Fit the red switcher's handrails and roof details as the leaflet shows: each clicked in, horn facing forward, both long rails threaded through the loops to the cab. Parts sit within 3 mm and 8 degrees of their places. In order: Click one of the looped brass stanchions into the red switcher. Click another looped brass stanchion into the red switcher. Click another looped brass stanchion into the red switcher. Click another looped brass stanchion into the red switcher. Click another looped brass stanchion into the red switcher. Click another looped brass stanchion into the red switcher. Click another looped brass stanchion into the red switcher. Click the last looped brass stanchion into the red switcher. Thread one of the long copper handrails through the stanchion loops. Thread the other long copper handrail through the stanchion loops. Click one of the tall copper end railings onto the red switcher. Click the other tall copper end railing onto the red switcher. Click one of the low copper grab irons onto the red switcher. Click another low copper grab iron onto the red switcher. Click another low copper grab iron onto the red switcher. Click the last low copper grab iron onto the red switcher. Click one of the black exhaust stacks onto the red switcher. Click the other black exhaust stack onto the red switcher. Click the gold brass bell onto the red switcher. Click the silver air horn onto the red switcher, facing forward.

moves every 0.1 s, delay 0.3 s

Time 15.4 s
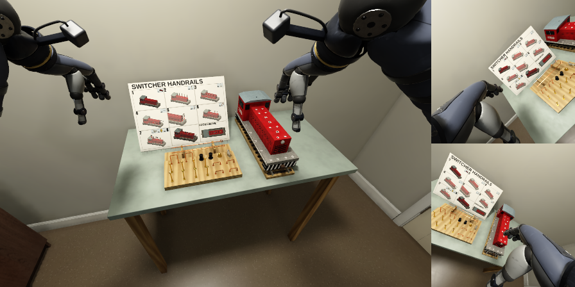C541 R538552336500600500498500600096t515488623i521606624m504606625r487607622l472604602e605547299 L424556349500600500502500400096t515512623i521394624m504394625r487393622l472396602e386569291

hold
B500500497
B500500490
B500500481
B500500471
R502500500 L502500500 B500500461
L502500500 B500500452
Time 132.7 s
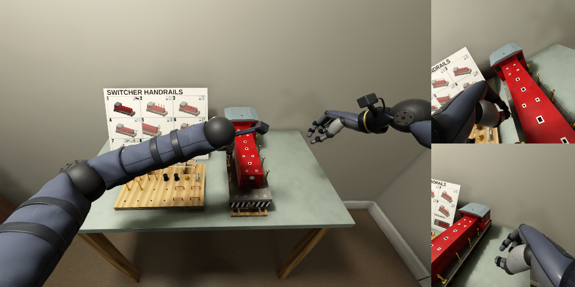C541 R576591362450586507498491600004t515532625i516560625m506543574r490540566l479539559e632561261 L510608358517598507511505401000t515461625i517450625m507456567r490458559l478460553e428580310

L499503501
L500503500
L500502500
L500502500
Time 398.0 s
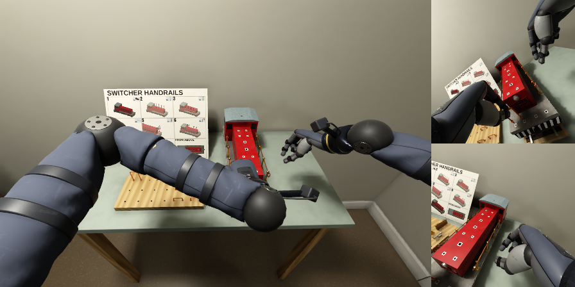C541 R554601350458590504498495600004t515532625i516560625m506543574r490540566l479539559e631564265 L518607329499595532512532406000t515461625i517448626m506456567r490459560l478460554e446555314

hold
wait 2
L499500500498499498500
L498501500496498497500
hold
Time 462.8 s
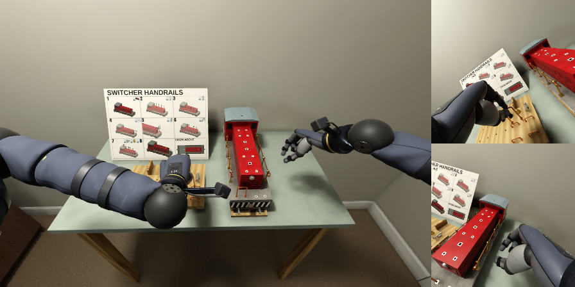C541 R554600350458591503498495600004t515532625i516560625m506543574r490540566l479539559e631564265 L482604333500591540512540409000t515459624i516445626m507456566r490458559l478459553e408554307

L540498485e551492511
L539498486e549492507
L538498489e546495503
L537499495e540498501
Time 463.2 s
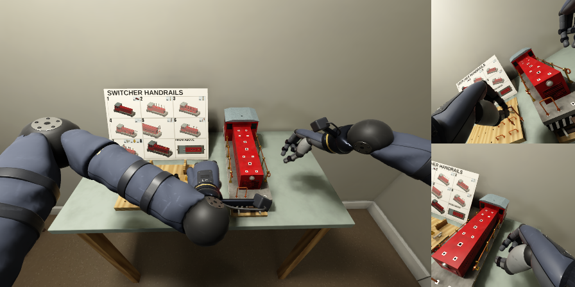C541 R554600350458591504498495600004t515532625i516560625m506543574r490540566l479539559e631564265 L500604326500591541512540409000t515459624i516445626m507456566r490458559l478459553e430553314

L535500500e534509499
L533501502e527521498
L530503502e523527497
L527501505e520522496
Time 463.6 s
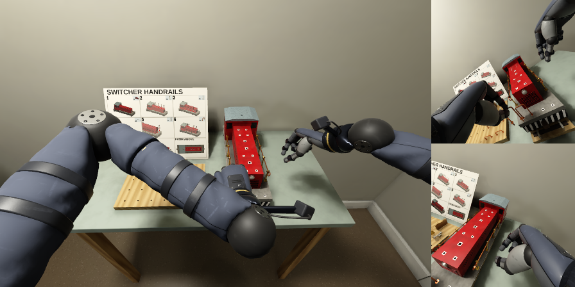C541 R554600350458590504498495600004t515532625i516560625m506543574r490540566l479539559e630564265 L516604323500591541512540409000t515459624i516445626m507456566r490458559l478459553e448554314

L524502507e517515496
L521503508e515512496
L516505508e510513497
L509507509e504513498
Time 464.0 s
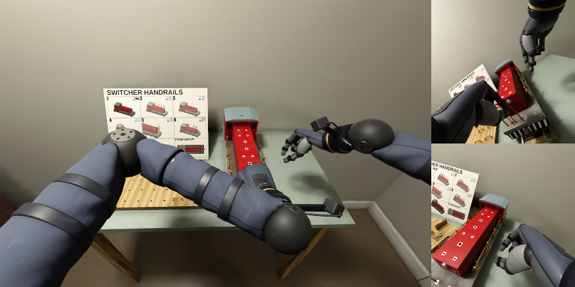C541 R554600350458590504498495600004t515532625i516560625m506543574r490540566l479539559e630564265 L528605325500592540512540409000t515459624i516445626m507456566r490458559l478459553e457563313

L504507508e499510499
hold
hold
hold
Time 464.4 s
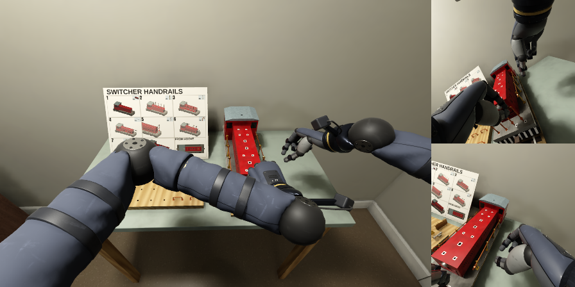C541 R554599350458590504498495600004t515532625i516560625m506543574r490540566l479539559e630564265 L534606329500592540511540409000t515459624i516445626m507456566r490458559l478459553e460567312

hold
hold
hold
hold
L500502499501500500500
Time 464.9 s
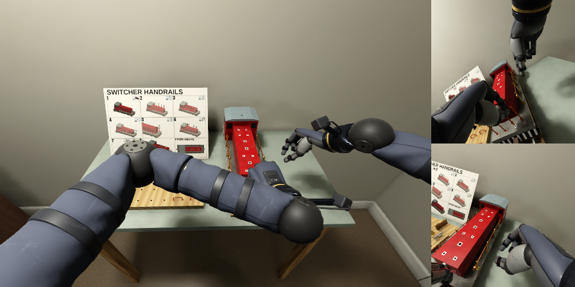C541 R554600350458590504498495600004t515532625i516560625m506543574r490540566l479539559e631564265 L533607329500591540511540409000t515459624i516445626m507456566r490458559l478459553e460567312

L500504498503500500500e502508498
Le502508498
hold
hold
hold
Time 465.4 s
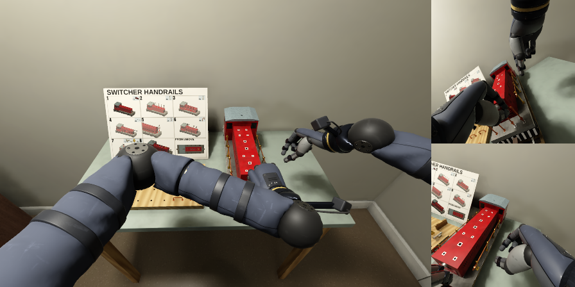C541 R554600350458590504498495600004t515532625i516560625m506543574r490540566l479539559e630564265 L533608329500590543511543410000t515459624i516445626m507456566r490458559l478459553e460570311

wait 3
Le500504499
L500501500
L499503501500499501500e500510498
L499503501e500513497
L500503500500500500500e499512498
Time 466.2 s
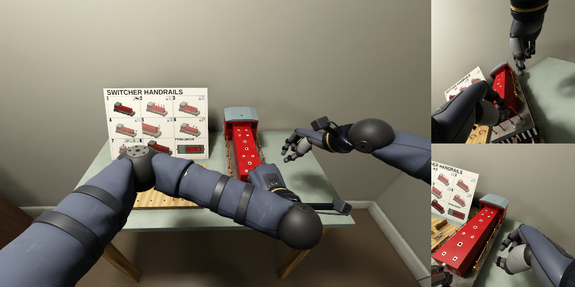C541 R554600350458590504498495600004t515532625i516560625m506543574r490540566l479539559e631564265 L534608329500590543511543410000t515459624i516445626m507456566r490458559l478459553e460571311

L500503499e499510498
L500503499e499510497
L500503500e499509497
hold
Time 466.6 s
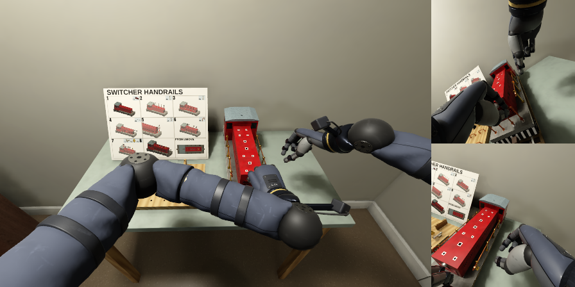C541 R554600350458591504498495600004t515532625i516560625m506543574r490540566l479539559e631564265 L533609329500590543512543410000t515459624i516445626m507456566r490458559l478459553e460576310

hold
hold
hold
hold
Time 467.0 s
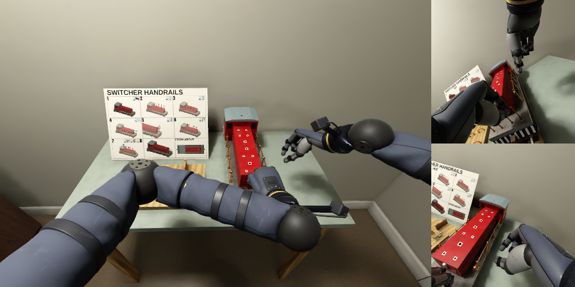C541 R554600350458590504498495600004t515532625i516560625m506543574r490540566l479539559e631564265 L534610329499590543512542410000t515459624i516445626m507456566r490458559l478459553e459579309

Lt501497499i501504499
Lt499500500i500501500
Lt500502500i500499500
Lt500503500i499497500
Lt500503500i499496500
Lt500504500i499496500
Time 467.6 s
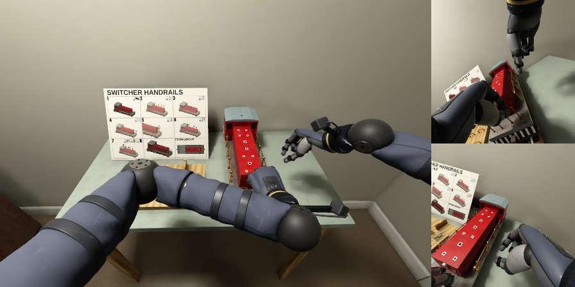C541 R554600350458590504498495600004t515532625i516560625m506543574r490540566l479539559e631564265 L533610329500590543512543410000t515460625i516444626m507456566r490458559l478459553e459579309

Lt500504500i500498500m500500502r500500502l500501502
Lr500501505l501502503
Lm500500502
Lm500500502r500501503l501501503
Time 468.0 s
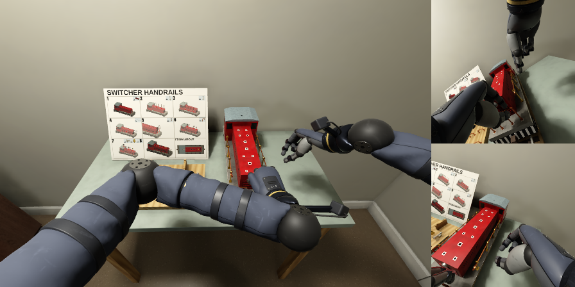C541 R554600350458590504498495600004t515532625i516560625m506543574r490540566l479539559e631564265 L533610329500590543512543410000t515464625i516441626m507456566r490458559l478459553e459578309

Lr500500502l500500502
Lm499500502r500500502l500500502
L499499500497500500500m499500502
L499496501492500500500m500500502l500500501
L500494502488500499500m500500502e496496502
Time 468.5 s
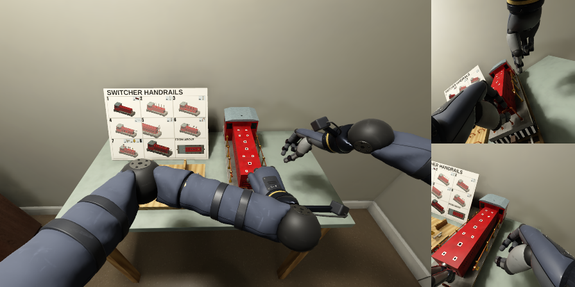C541 R554600350458590504498495600004t515532625i516560625m506543574r490540566l479539559e631564265 L534610329500590543512543410002t515466625i516440626m507456569r490460565l479461558e459579309

L500494503487500499500m500500502e496489504
L500495503490500500500m500500502e497488504
L500497501495500500500m500500502e499493502
hold
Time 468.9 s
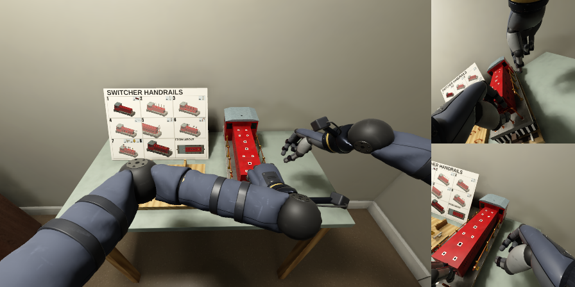C541 R554600350458590504498495600004t515532625i516560625m506543574r490540566l479539559e631564265 L533609329500596529512528405002t515466625i516440626m506456572r490460566l478461559e458576310

hold
Lt500494500i500506500
hold
Lt500494500i501507500
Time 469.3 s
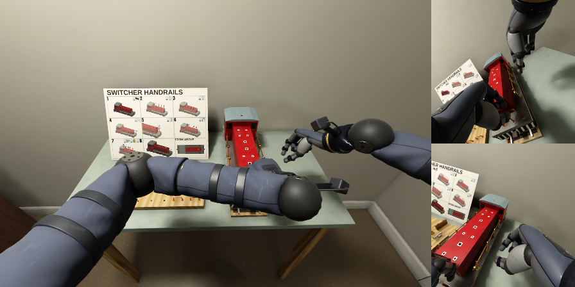C541 R554600350458590504498495600004t515532625i516560625m506543574r490540566l479539559e631564265 L533608329500597524512524404002t515466625i516440626m506456574r490460566l478461559e458575311

Lt501496499i501505499
Lt501495498i501507498m500500499r500500499
Lt501494498i501508498m500500497r500500497l501499498
L500501500
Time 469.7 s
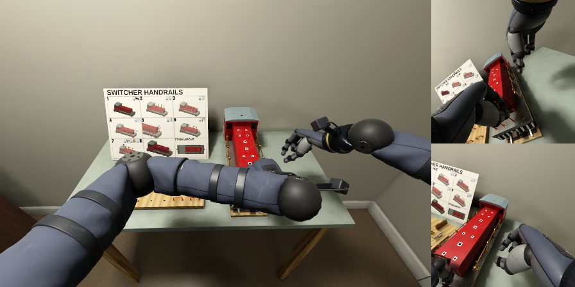C541 R554600350458590504498495600004t515532625i516560625m506543574r490540566l479539559e631564265 L533608329500597524512524404000t515460625i516446626m506456574r490460566l478461559e458575311

L500502500m500500497r500500497l501500497e500496501
L500503500t501493498i501506498m500500497r500500497l500500498e500492502
L499502500t501494499i501504499m500500497r500499498l500500498e500492502
L499502500t501492498i501506498e500495501
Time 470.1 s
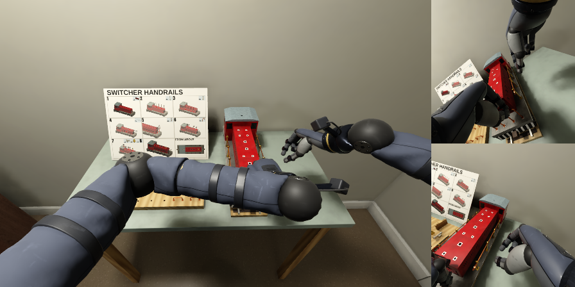C541 R554600350458590504498495600004t515532625i516560625m506543574r490540566l479539559e631564265 L534608329500597524512524404000t515460624i517450625m506456571r490459563l479460557e458574311

L499503500t501491498r500499499e500498500
L500503500m500500499l500499499
L500504501m500500498r500500499
L500504501r500500499
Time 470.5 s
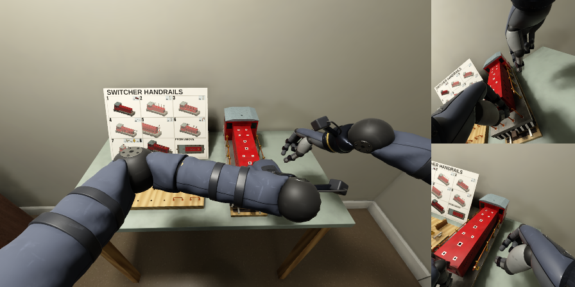C541 R554600350458590504498495600004t515532625i516560625m506543574r490540566l479539559e631564265 L533609329500597525512524404000t515459625i517451625m506456568r490459561l479460555e458572311

L499505501
hold
L499505501l500500499
hold
hold
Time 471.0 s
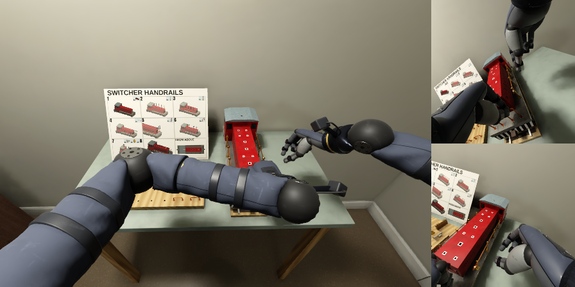C541 R554600350458590504498495600004t515532625i516560625m506543574r490540566l479539559e631564266 L534610330501597525512525404000t515458625i517451625m506456566r490459559l478459553e458572312

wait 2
L499504501
L500502501
L500500501
L499498500
L499496500t501496498i501502499m500500502r500500501l501500501
L499495500t500503499i499494500m500500505r500501504l501501504
L499494499t500508500i498487502m500500506r500501505l500501504e500493502
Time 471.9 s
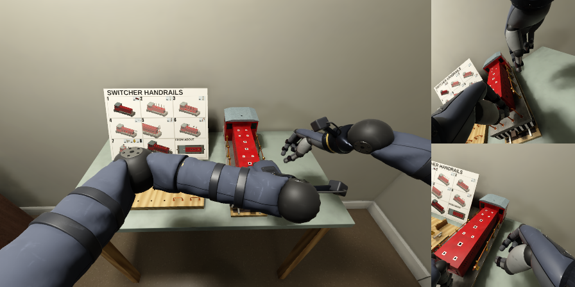C541 R554600350458590504498495600004t515532625i516560625m506543574r490540566l479539559e631564265 L533609329500597524512524404000t515458625i517451625m506456566r490459559l478459553e458572311

L498494498t500508500i498489501m500500506r500500504l500500503e500490502
Li499494500r500500502l500500502e500493501
Lr500500502
Ll500501502
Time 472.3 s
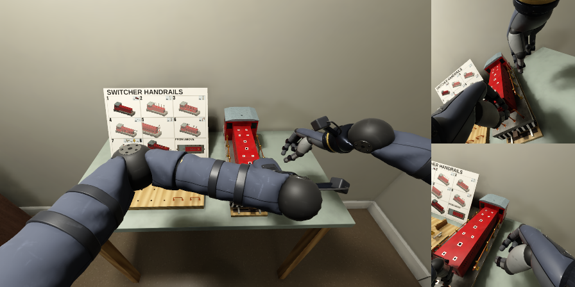C541 R554600350458590504498495600004t515532625i516560625m506543574r490540566l479539559e630564265 L533606329500597524512524404002t515465624i515440626m506456574r490459564l479460558e457569312

R500500500
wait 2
R501501501500500501500 L495497499e496495502
R502503503499500502500 L490494498e492489503
R503504505497499503500 L485492497e487485504
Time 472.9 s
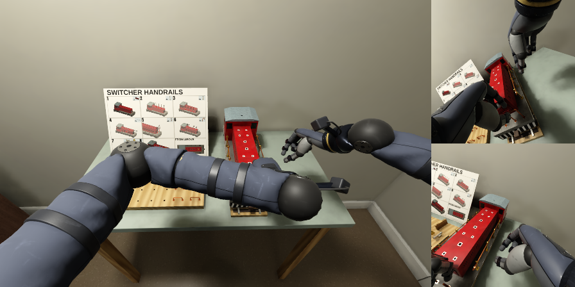C541 R554600350458590504498495600004t515532625i516560625m506543574r490540566l479539559e631564265 L533607329500597524512524404004t515467624i516440626m506456575r490459566l478461560e457568312

R504505506497499503500 L481492497e485487503
R505507506496499504500 L476495498501500500500e479490503
R505508507496499505500 L472498498503499500500e478482503
R505509508495499505500 L469501497503499501500e476474503
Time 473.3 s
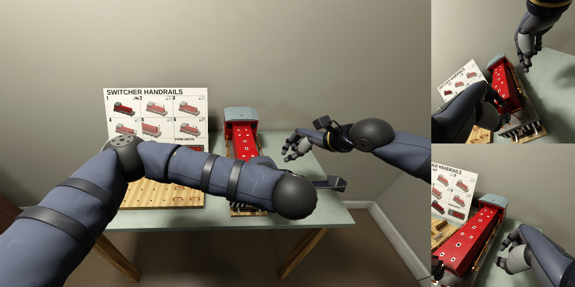C541 R555601352454589500497498600004t515532625i516560625m506543574r490540566l479539559e630564266 L527603328500597525512524404004t515467624i516440626m506456575r490459566l478461560e452563314

R506508509495499505500 L468501497503500501500e475470501
R507508510495499506500 L467504499504499500500e476475499
R507510510495499506500 L466509500504499500500e475489498
R504511510495499506500 L466513502504499501500e472501498
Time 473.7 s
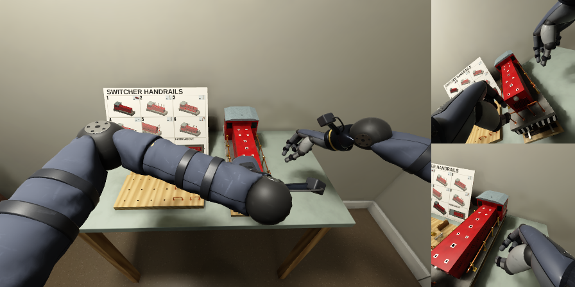C541 R557604355448586494496504600004t515532625i516560625m506543574r490540566l479539559e629565267 L516603327500596529512528405004t515467624i516440626m506456575r490459566l478461560e441553314

R500511511495499506500 L466516504504499500500e473505496
R498513511494498506500e492507513 L467519504505499500500e473507496
R497513511494498506500 L469519505505499500500e475507496
R497513511495499506500 L474522505
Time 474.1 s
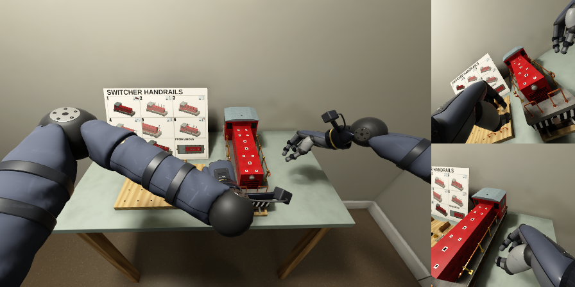C541 R559608359441580487493511599004t515532625i516560625m506543574r490540566l479539559e627569271 L501607328499594535513535407004t515467624i516440626m506456575r490459566l478461560e430551313

R498514510495499506500 L479525506501500501500
R498512511495499506500 L483525506
R498512510495499506500 L484524506
R498511509495499505500 L487522505
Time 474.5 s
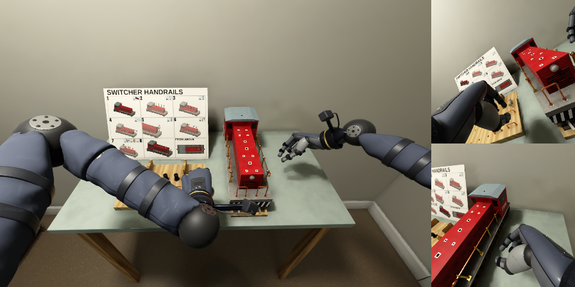C541 R558615364434571478489520597004t515532625i516560625m506543574r490540566l479539559e623572277 L488618331499592540514540409004t515467624i516440626m506456575r490459566l478461560e420555312

R498509508496499504500 L489520505
R498509507496499504500 L493516504
R499508506497500504500 L495513503
R499506505498500503500 L498507502
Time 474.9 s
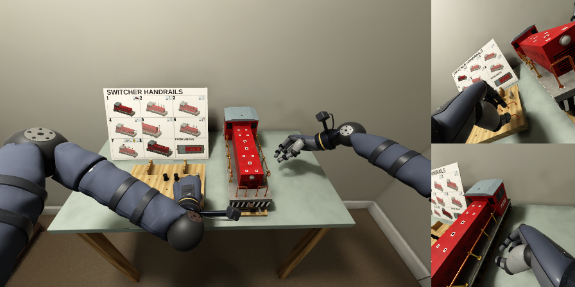C541 R557619367429565472486525596004t515532625i516560625m506543574r490540566l479539559e619577282 L483626333499592540514540409004t515467624i516440626m506456575r490459566l478461560e415561310

R499504504498500502500
R499502502
R500501501
hold
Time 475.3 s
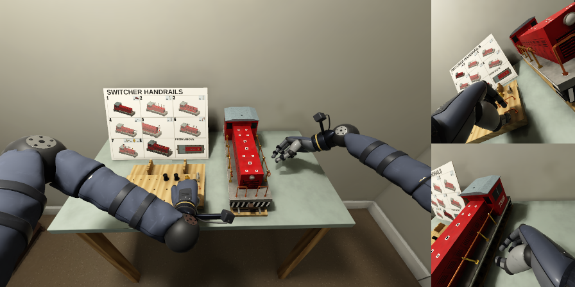C541 R556622370426560469484529594004t515532625i516560625m506543574r490540566l479539559e615579285 L481631334499592540514540409004t515467624i516440626m506456575r490459566l478461560e414563309

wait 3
L500502501t500499500i500501500
L500505503
L500507503
L500506503
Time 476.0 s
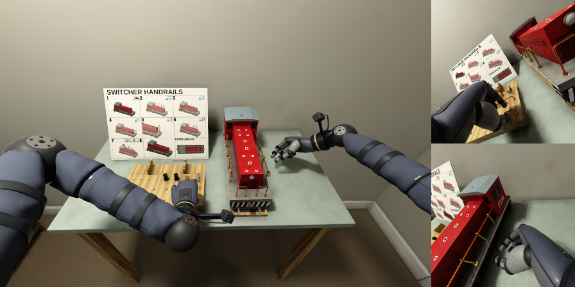C541 R556622370426559469484529594004t515532625i516560625m506543574r490540566l479539559e615579285 L481631334499592540514540409003t515467624i516440626m506456575r490459566l478461560e414563309

Li500499500
L500501500
Lt500496500i500504500
Lt500495500
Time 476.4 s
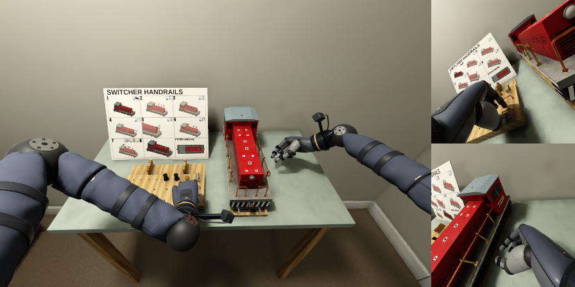C541 R556622370426559469484529594004t515532625i516560625m506543574r490540566l479539559e615579285 L481634335499592540514540409002t515466624i516441626m506456575r490459566l478461560e415564309

Lt500495500i501506500
Lt500495500i501506500
Lt500495500
Lt500497499i500504499m500500499
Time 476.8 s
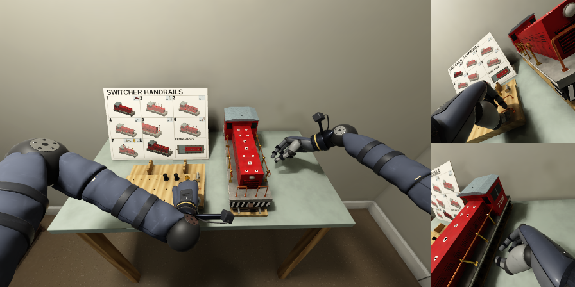C541 R556622370426559469484529594004t515532625i516560625m506543574r490540566l479539559e615579285 L481634335499592540514540409000t515462624i516444626m506456575r490459566l478461560e415564309

Lt501495497i501507497m500500497r500500497l501499498
hold
Lt501492498i501508498m500500497r500500497l501500497
Lm500500497r500500497l500500498
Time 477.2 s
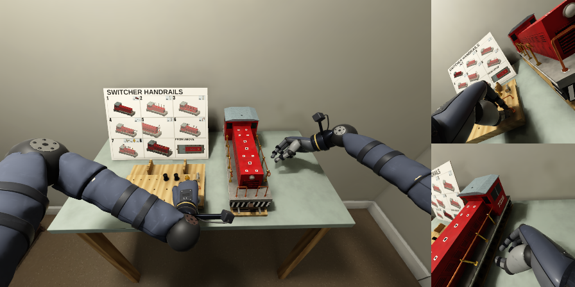C541 R556622370426559469484529594004t515532625i516560625m506543574r490540566l479539559e615579285 L481634335499592540514540409000t515461625i516447626m506456573r490459565l479461559e415564309

Lm500500497l500500498
Lm500500497r500500497l500500498
hold
Lm500500498r499499498l500499498
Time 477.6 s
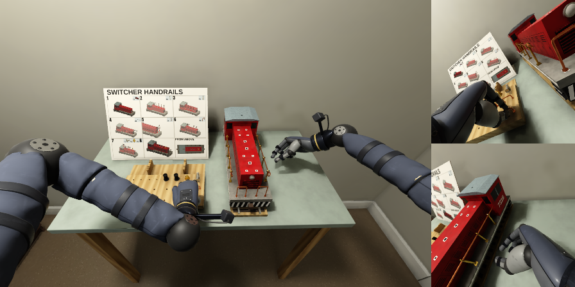C541 R556622370426559469484529594004t515532625i516560625m506543574r490540566l479539559e615579285 L481634335499592540514540409000t515460625i516447626m506456569r490459561l479460556e415564309

L500498500
L500497500
L500495500
L500493500
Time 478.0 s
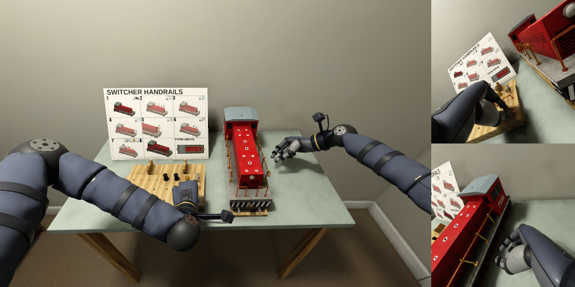C541 R556622370426559469484529594004t515532625i516560625m506543574r490540566l479539559e615579285 L481633335499592540514540409000t515461625i516447626m506456567r490459559l479459554e414564309

L500491500
L500490499
L500487500
L500485501e498489500
